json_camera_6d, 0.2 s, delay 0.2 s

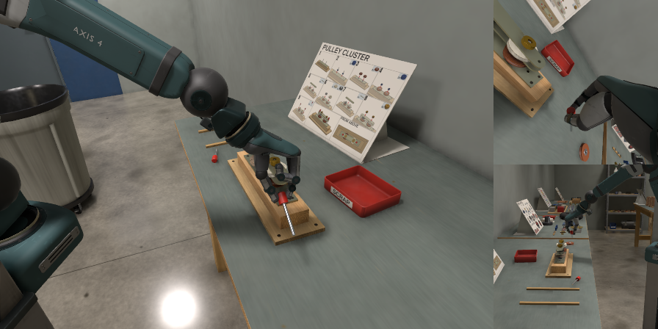R 66 55 602, 14 94 30, 95 -21 22, 4, tips 16 33 124, 16 59 125, 7 45 62. Base. Camera 505, -7 -86 -51
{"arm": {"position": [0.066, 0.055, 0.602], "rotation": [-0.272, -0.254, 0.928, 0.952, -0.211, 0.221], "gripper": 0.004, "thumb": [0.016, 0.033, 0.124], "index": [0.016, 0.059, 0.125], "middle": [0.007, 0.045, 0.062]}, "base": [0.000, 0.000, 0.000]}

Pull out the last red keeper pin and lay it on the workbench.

{"arm": {"position": [0.063, 0.077, 0.600], "rotation": [-0.381, -0.062, 0.922, 0.893, -0.282, 0.350], "gripper": 0.000, "thumb": [0.018, 0.058, 0.114], "index": [0.020, 0.035, 0.115], "middle": [0.007, 0.045, 0.062]}, "base": [0.000, 0.000, 0.000]}
